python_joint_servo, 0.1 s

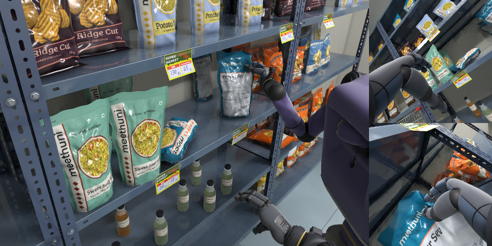R joints 23 24 4 132 -61 -83 135, 442 -502 1158, 81 -54 25, -56 -83 0, 15, tips 17 23 106, 26 54 107, 7 54 107. L joints 24 48 -22 108 -65 14 119, 565 218 974, 63 -57 -53, -41 34 -85, 83, tips 17 11 104, 26 -92 107, 7 -92 107. Torso joints 297. Camera 732 795 1547, 0 -89 -46, -100 0 -1
right.servo_j([0.399, 0.411, 0.077, 2.311, -1.063, -1.446, 2.357])
right.gripper.move(0.015)
right.move_thumb(0.017, 0.023, 0.106)
right.move_index(0.026, 0.054, 0.107)
right.move_middle(0.007, 0.054, 0.107)
left.servo_j([0.420, 0.829, -0.375, 1.884, -1.139, 0.250, 2.083])
left.gripper.move(0.083)
left.move_thumb(0.017, 0.011, 0.104)
left.move_index(0.026, -0.092, 0.107)
left.move_middle(0.007, -0.092, 0.107)
torso.move(0.297)

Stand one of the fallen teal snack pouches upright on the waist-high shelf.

right.servo_j([0.395, 0.415, 0.087, 2.311, -1.055, -1.441, 2.359])
right.gripper.move(0.004)
right.move_thumb(0.017, 0.030, 0.106)
right.move_index(0.026, 0.048, 0.107)
right.move_middle(0.007, 0.048, 0.107)
